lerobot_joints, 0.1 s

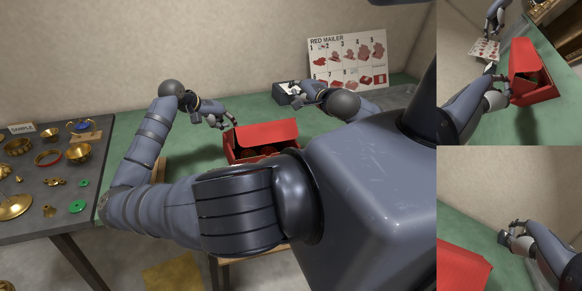R joints 45 31 -53 133 -8 -97 63, 534 -111 1039, 57 -1 -82, 81 -11 57, 0, tips 32 78 94, 29 110 121, 5 41 64, -10 38 59, -22 38 55. L joints 44 41 -30 103 81 -77 -38, 541 161 976, 17 -11 -98, -26 95 -15, 0, tips 32 -78 95, 29 -109 122, 5 -40 64, -10 -38 58, -22 -37 54. Torso joints 685. Base. Camera -122 282 1444, 77 -14 -62, -21 -98 -4
{"right_j1.pos": 44.6, "right_j2.pos": 30.8, "right_j3.pos": -53.2, "right_j4.pos": 133.0, "right_j5.pos": -7.6, "right_j6.pos": -96.6, "right_j7.pos": 63.2, "right_grip.pos": 0, "right_thumb_x.pos": 32.2, "right_thumb_y.pos": 78.1, "right_thumb_z.pos": 94.1, "right_index_x.pos": 29.0, "right_index_y.pos": 110.2, "right_index_z.pos": 120.9, "right_middle_x.pos": 5.4, "right_middle_y.pos": 40.7, "right_middle_z.pos": 64.3, "right_ring_x.pos": -9.6, "right_ring_y.pos": 37.6, "right_ring_z.pos": 59.0, "right_little_x.pos": -21.7, "right_little_y.pos": 37.7, "right_little_z.pos": 54.7, "left_j1.pos": 43.9, "left_j2.pos": 41.0, "left_j3.pos": -29.9, "left_j4.pos": 102.9, "left_j5.pos": 81.2, "left_j6.pos": -77.2, "left_j7.pos": -37.7, "left_grip.pos": 0, "left_thumb_x.pos": 32.2, "left_thumb_y.pos": -77.7, "left_thumb_z.pos": 94.9, "left_index_x.pos": 28.8, "left_index_y.pos": -109.4, "left_index_z.pos": 121.7, "left_middle_x.pos": 5.3, "left_middle_y.pos": -40.0, "left_middle_z.pos": 63.8, "left_ring_x.pos": -9.7, "left_ring_y.pos": -37.5, "left_ring_z.pos": 58.4, "left_little_x.pos": -22.0, "left_little_y.pos": -37.4, "left_little_z.pos": 54.5, "t1.pos": 685.4, "forward.pos": 0.0, "left.pos": 0.0, "turn_left.pos": 0.0}

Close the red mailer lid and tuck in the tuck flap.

{"right_j1.pos": 45.7, "right_j2.pos": 24.0, "right_j3.pos": -58.9, "right_j4.pos": 137.0, "right_j5.pos": -12.0, "right_j6.pos": -107.6, "right_j7.pos": 63.4, "right_grip.pos": 0, "right_thumb_x.pos": 33.0, "right_thumb_y.pos": 78.2, "right_thumb_z.pos": 94.3, "right_index_x.pos": 28.4, "right_index_y.pos": 110.7, "right_index_z.pos": 121.0, "right_middle_x.pos": 5.4, "right_middle_y.pos": 40.7, "right_middle_z.pos": 64.2, "right_ring_x.pos": -9.6, "right_ring_y.pos": 37.6, "right_ring_z.pos": 59.1, "right_little_x.pos": -21.6, "right_little_y.pos": 37.6, "right_little_z.pos": 55.2, "left_j1.pos": 48.3, "left_j2.pos": 37.5, "left_j3.pos": -33.0, "left_j4.pos": 101.0, "left_j5.pos": 80.8, "left_j6.pos": -81.9, "left_j7.pos": -31.3, "left_grip.pos": 0, "left_thumb_x.pos": 32.2, "left_thumb_y.pos": -77.8, "left_thumb_z.pos": 94.8, "left_index_x.pos": 28.9, "left_index_y.pos": -109.5, "left_index_z.pos": 121.7, "left_middle_x.pos": 5.2, "left_middle_y.pos": -39.9, "left_middle_z.pos": 64.4, "left_ring_x.pos": -9.7, "left_ring_y.pos": -37.7, "left_ring_z.pos": 58.8, "left_little_x.pos": -21.4, "left_little_y.pos": -37.3, "left_little_z.pos": 54.9, "t1.pos": 685.2, "forward.pos": 0.0, "left.pos": 0.0, "turn_left.pos": 0.0}
